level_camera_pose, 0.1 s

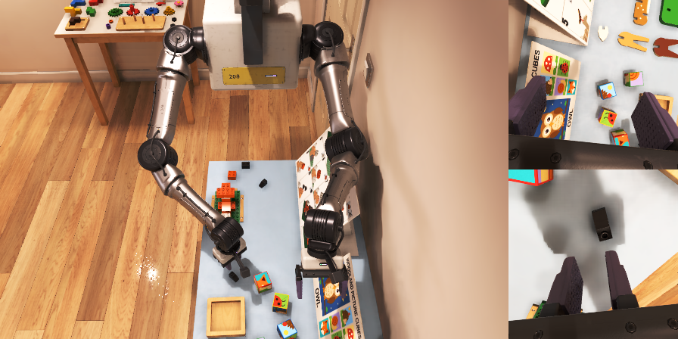R -102 1222 624, 0 100 1, -76 0 -65, 28. L 141 978 417, 0 82 -57, -100 0 0, 94. Base. Camera 1285, -2 77 64, 100 2 0
R474805406500600501424500435028 L535745354500582443400500500094 B500500500

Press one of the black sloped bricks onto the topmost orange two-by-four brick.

R475809400500600500428500430028
